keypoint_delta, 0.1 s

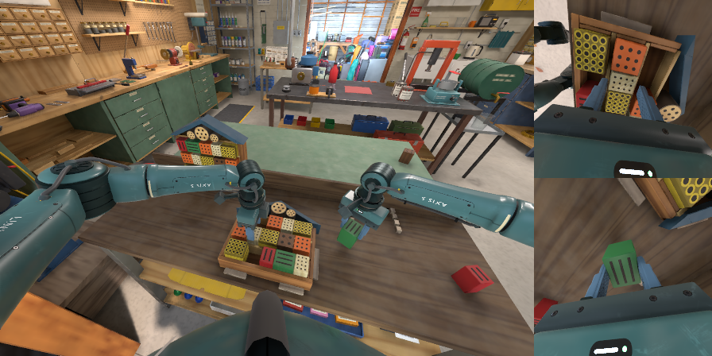R 265 495 344, 0 100 0, -69 0 72, 47. L -40 488 343, 1 100 0, 25 -1 97, 52. Base. Head 0 40. Camera 588, 0 64 77, 100 0 0

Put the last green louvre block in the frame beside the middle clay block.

R498454500494501507507501494 L477470491499499500499499500 B500500500
